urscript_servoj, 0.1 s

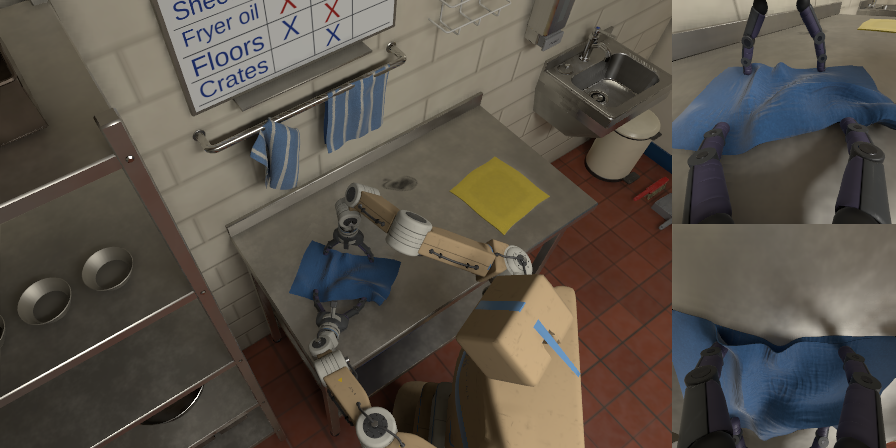R joints 122 -9 130 78 62 35 22, 473 -375 896, 0 0 -100, -100 0 0, 126, tips 0 -74 146, 0 73 147. L joints 81 -16 -96 36 -21 30 158, 475 -230 891, 2 -91 -42, -100 -1 -1, 126, tips 0 75 146, 0 -74 147. Torso joints 415. Camera 298 440 2299, 14 -55 -83, -98 -20 -3
servoj([2.1220, -0.1507, 2.2619, 1.3561, 1.0743, 0.6023, 0.3810]) # right
rq_move(0) # right
set_thumb([0.000, -0.074, 0.146]) # right
set_index([0.000, 0.073, 0.147]) # right
servoj([1.4122, -0.2842, -1.6807, 0.6290, -0.3718, 0.5298, 2.7514]) # left
rq_move(0) # left
set_thumb([0.000, 0.075, 0.146]) # left
set_index([0.000, -0.074, 0.147]) # left
set_torso([0.415])

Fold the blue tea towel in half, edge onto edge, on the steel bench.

servoj([2.1297, -0.1485, 2.2604, 1.3558, 1.0797, 0.6066, 0.3814]) # right
rq_move(21) # right
set_thumb([0.000, -0.073, 0.146]) # right
set_index([0.000, 0.069, 0.150]) # right
servoj([1.4233, -0.2829, -1.6733, 0.6351, -0.3873, 0.5327, 2.7608]) # left
set_thumb([0.000, 0.075, 0.147]) # left
set_index([0.000, -0.071, 0.148]) # left
